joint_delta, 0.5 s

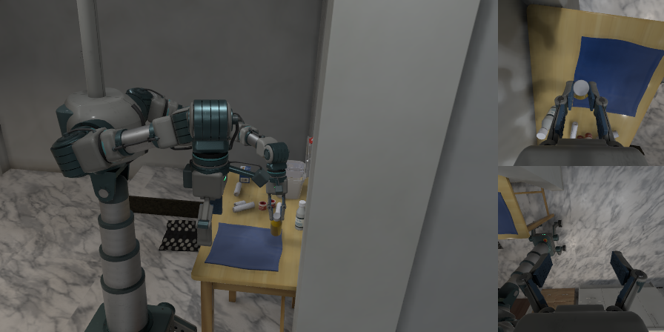R joints 109 -3 74 74 76 110 103, 450 -527 461, 0 0 -100, 0 -100 0, 96. L joints 74 19 -77 78 75 -83 -28, 566 29 157, 8 -17 -98, -99 -10 -6, 24. Torso joints 424. Base. Camera 583 -1177 909, -9 90 -43, 99 11 4

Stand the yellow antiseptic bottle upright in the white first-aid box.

R500501500499500499500500 L454616574621499575650476 B500500500
